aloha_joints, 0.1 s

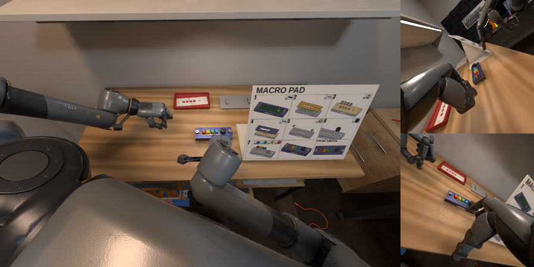R joints 22 15 -72 128 -10 -106 68, 354 69 103, 0 0 -100, 99 14 0, 70, tips 17 -13 122, 29 104 124, 6 44 75, -13 40 67. L joints 71 105 -123 116 20 34 37, 432 304 77, 18 -31 -93, -48 80 -36, 0, tips 34 -48 86, 23 -37 119, 6 -44 75, -13 -40 67. Torso joints 635. Head 22 56. Camera 116 27 598, 52 21 -83, 37 -93 0
[1.234, 1.824, -2.152, 2.022, 0.356, 0.588, 0.644, 0.00, 0.034, -0.048, 0.086, 0.023, -0.037, 0.119, 0.006, -0.044, 0.075, -0.013, -0.040, 0.067, 0.382, 0.268, -1.250, 2.234, -0.180, -1.853, 1.186, 0.73, 0.017, -0.013, 0.122, 0.029, 0.104, 0.124, 0.006, 0.044, 0.075, -0.013, 0.040, 0.067, 0.635, 0.382, 0.978]

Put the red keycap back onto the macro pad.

[1.254, 1.932, -2.154, 2.062, 0.214, 0.571, 0.776, 0.00, 0.026, -0.046, 0.082, 0.024, -0.047, 0.124, 0.006, -0.044, 0.075, -0.013, -0.040, 0.067, 0.370, 0.281, -1.254, 2.267, -0.187, -1.870, 1.181, 0.73, 0.017, -0.012, 0.122, 0.029, 0.105, 0.124, 0.006, 0.044, 0.075, -0.013, 0.041, 0.066, 0.635, 0.382, 0.978]
